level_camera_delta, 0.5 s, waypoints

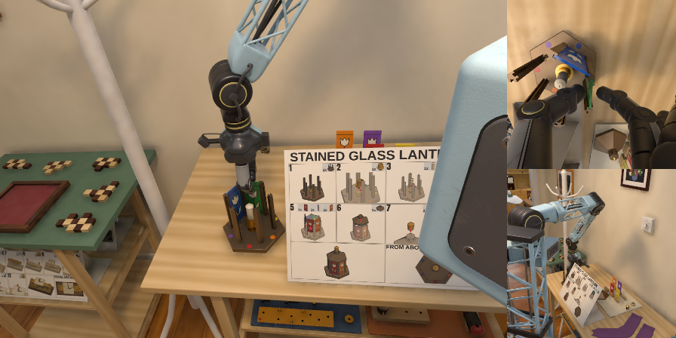R -79 545 680, 2 99 10, 15 -10 98, 15, tips 0 -21 176, 30 122 159, 0 18 178, -30 117 164. Camera 680, -8 60 80, 99 13 0

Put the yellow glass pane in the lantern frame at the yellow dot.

R565458516500501497501t500500500i500501498m500500500r500508494
